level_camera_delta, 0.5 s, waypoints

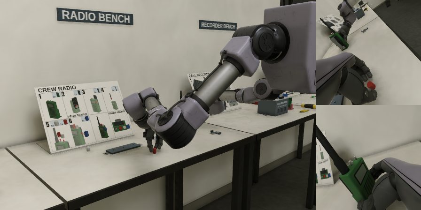R 106 385 1522, -70 50 -51, -59 -1 81, 54, tips 15 13 124, 24 82 125, 5 82 125, -12 43 55, -28 40 51. L -16 403 1169, 4 100 -4, -55 -1 -83, 30, tips 15 -24 124, 23 -70 125, 5 -69 125, -11 -40 66, -27 -37 59. Base. Camera 1229, 0 19 98, 100 1 0

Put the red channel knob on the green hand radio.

R500501499500500500485t503534492i502484498m498482495r500500500l500500500 L500507500500500500494t500496500i500503500m500504500r500500500l500500500 B500500500
